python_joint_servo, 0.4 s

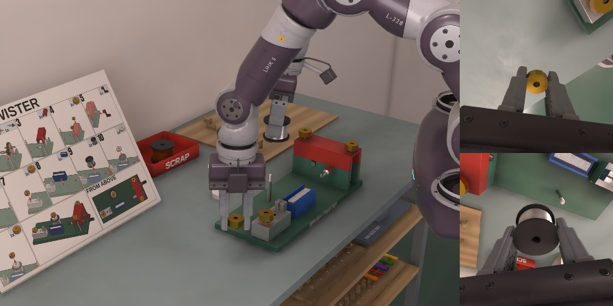R joints -9 25 4 119 -2 24 2, 436 -132 168, 14 1 -99, -15 99 -1, 55. L joints -3 25 28 95 -1 32 111, 448 171 108, 0 1 -100, -96 -28 0, 28. Torso joints 691. Base. Camera 194 1313 790, 21 -88 -43, -97 -23 2
right.servo_j([-0.159, 0.431, 0.076, 2.069, -0.035, 0.428, 0.038])
right.gripper.move(0.055)
left.servo_j([-0.054, 0.441, 0.493, 1.658, -0.026, 0.550, 1.936])
left.gripper.move(0.028)
torso.move(0.691)
base.move(0.000, 0.000, 0.000)

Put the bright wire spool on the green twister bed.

right.servo_j([-0.278, 0.508, 0.109, 2.024, -0.005, 0.365, 0.016])
right.gripper.move(0.045)
left.servo_j([-0.054, 0.440, 0.493, 1.658, -0.025, 0.550, 1.935])
left.gripper.move(0.019)
